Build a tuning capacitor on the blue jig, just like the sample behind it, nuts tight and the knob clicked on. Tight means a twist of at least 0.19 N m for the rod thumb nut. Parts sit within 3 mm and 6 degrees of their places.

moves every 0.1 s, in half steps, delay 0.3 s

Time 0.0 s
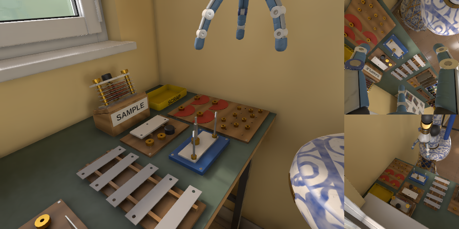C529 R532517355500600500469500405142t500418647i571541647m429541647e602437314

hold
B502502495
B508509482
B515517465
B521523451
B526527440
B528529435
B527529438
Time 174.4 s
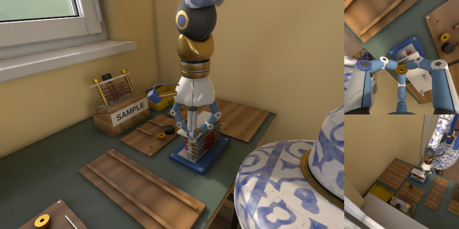C529 R510569347500600500548500588020t500482632i516509632m484510632e545442312

R500500500500616500500
R500500500500616500500
R500498500500614500500t500505497i492497495m507494495
R500498500500588500500t500502499i497499499m503498499
R500498500499556498500t500499500i501500500m500501500
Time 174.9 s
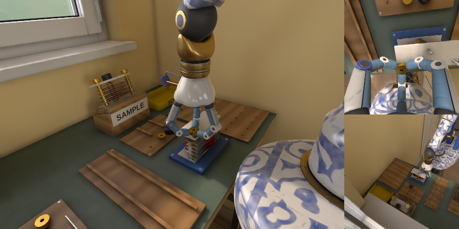C529 R510569347499600500600501506020t500482632i516509632m484510632e541443307

R500498500499528498500t500499500i501500500m499500500
Rt500498499i501501499m498500499
R500500500t500498499i501502499m498500499
Rt500496500i503503500m496502500
hold
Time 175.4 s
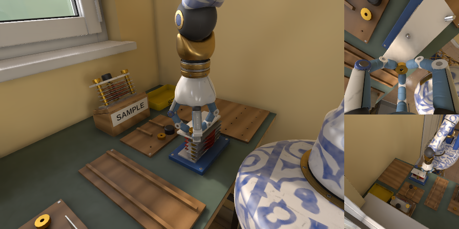C529 R510569348500600499586500449024t500480632i518509632m483511633e539444303

R500500500500476500500t500497501i503502501
R500498500500446500500
R500498500500418500500m499500500
R500500500501396502500
R500500500501386502500
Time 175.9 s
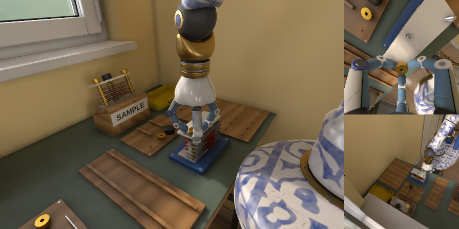C529 R510569348500600499592500461032t500475632i521512632m479513633e540443305

R500498500500384500500
R500498500500382500500
R500498500500384500500
R500500500500382500500
R498500501500384500500
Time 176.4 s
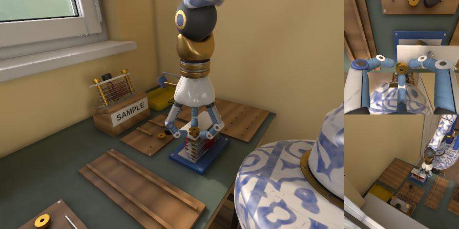C529 R510569347500600500575500566034t500475633i521513633m478512633e544442310

R498500501500386500500
R500500500500384500500
R500500500500382500500
R500500500500384500500
R501500502500386500500
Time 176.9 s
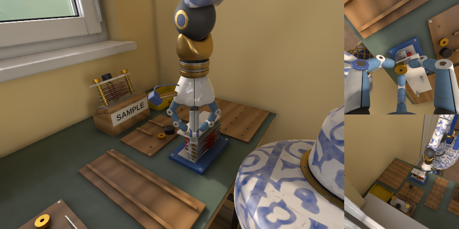C529 R510569347500600500484500599034t500475633i521513633m478512633e547441314

R500500500500384500500
R500500500500382500500
R500500500500384500500
R500500500500382500500
R500498500500384500500
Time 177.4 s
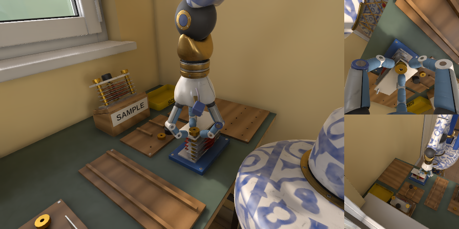C529 R511569348499600500405499530034t500475633i521513633m478512633e549441317

R500498500500382500500
R501500502502384499500
R501500502502384499500e501502502
R502500499500382500500
R501500497500384500500
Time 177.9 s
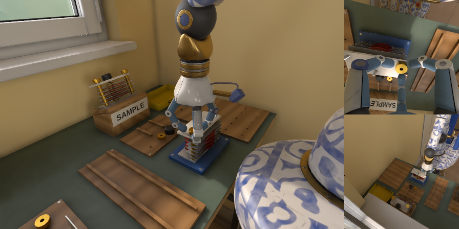C529 R510569349500600500439500421034t500475633i521513633m478512633e551441320

R500500500500384500500t500502500i499499500m501499500
R500500500500406500500t500506500i496497500m504497500
R500500500500436500500
R500500500500466500500t500504500i496498500m505498500
Rt500503500i495498500m505498500
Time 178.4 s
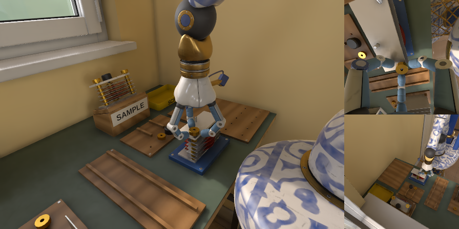C529 R510569348500600500538500407030t500477633i520512633m479512633e552441321

Rt500503500i499500500m505498500
Rt500499500i498499499m502499499
Rt500502498i494496496m506497496
R500500500500522500500t500504496i491495494m508495494
R500500500500554500500m507496495
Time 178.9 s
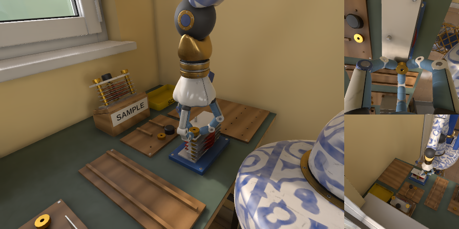C529 R510569348500600500551500414023t500481633i517510633m484509633e552441322

R500500500500584500500m507496495
R500500500500604500500i491496495m508496495
R500498500500614500500t500505497i490496494m508495494
R501498502500616500500t500506497i489495494m509495494
R501500502500616500500
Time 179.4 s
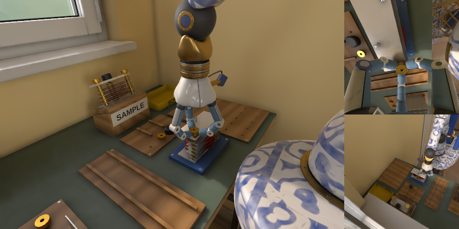C529 R510569348500600500495500400020t500481631i517509632m485509632e551441321

R500498500500618500500
R500498500500618500500m509494494
R500498500500618500500
R500498500500616500500
R500498500498618501500
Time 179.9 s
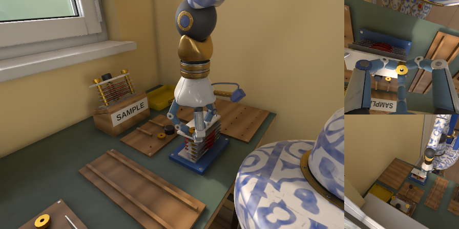C529 R511569348500600500408500460020t500482632i517508632m484509632e550441319

R500498500498616501500
R500498500500616500500e491502484
R500498500500616500500
R500498500500616500500
R500498500500616500500
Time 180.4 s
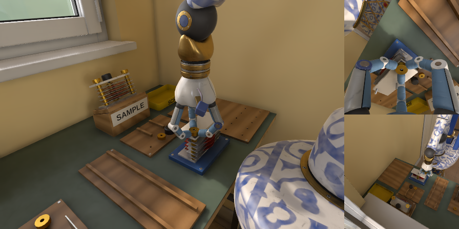C529 R511569348500600500431500573020t500482632i516508632m484508632e548441316

R500498500500616500500
R500498500500616500500
R500496500500618500500
R500496500500616500500
R500498500500616500500
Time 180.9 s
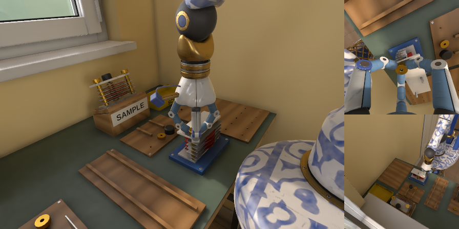C529 R511569347500600500524500597020t500482632i516508632m484508632e546442313

R500498500500616500500e485504478
R500498500500616500500
R500498500500616500500
R500498500500616500500t500505497i491496494m509496494
R500498500500594500500t500502499i496498498m504498498
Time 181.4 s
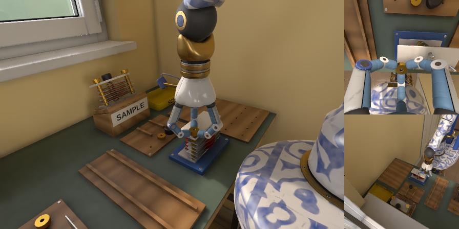C529 R510569347500600500598500521020t500482632i516508632m484508632e542443308

R500498500500560500500t500499500i500500501m500499500
R500498500500532500500i501500500m499500500
R500500500500512500500t500498499i501501499m499501499
R500500500t500498499i501501499m498501499
Rt500496500i503502500m497502500
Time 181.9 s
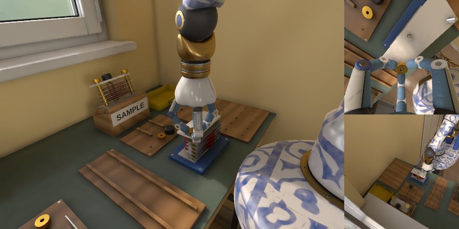C529 R510569348499600500587501451023t500480632i518509633m483509633e539444304

Rt500496501i504503500m496503500
Ri503503500m497502500
R500500500500490500500
R500500500500462500500i500501500
R500500500500432500500
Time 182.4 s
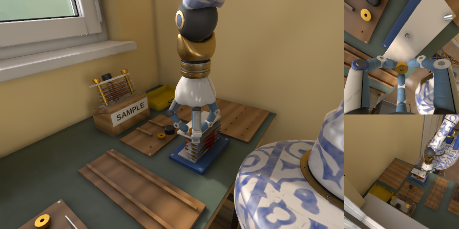C529 R510569348499600500586501450032t500475632i522512633m479512632e539444304

R500498500502406499500
R500498500502390499500
R501500502500382500500
R499500503500382500500
R500498500500384500500
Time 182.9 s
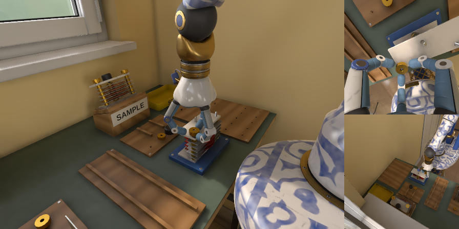C529 R510569347500600500599500516034t500475633i522513633m478512632e543443308

R499498498500384500500
R500500500500384500500
R500500500500384500500
R500500500500384500500
R500500500500384500500
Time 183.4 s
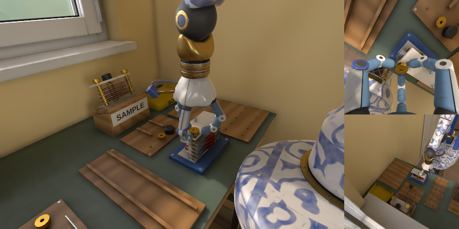C529 R510569347500600501517499598034t500475633i522513633m478512632e546442313

R501500502499384498500
R501498502499384498500
R500500500500386500500
R500500500500384500500
R500500500500382500500
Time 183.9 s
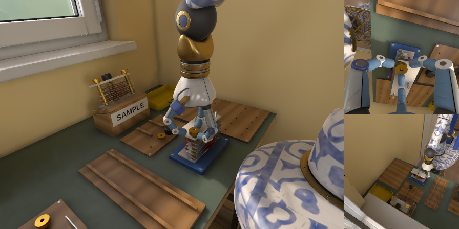C529 R511569348500600500426500568034t500475633i522513633m478512632e548441316

R500500500500384500500
R500500500500384500500
R500500500500384500500
R500500500500384500500
R500498500500384500500
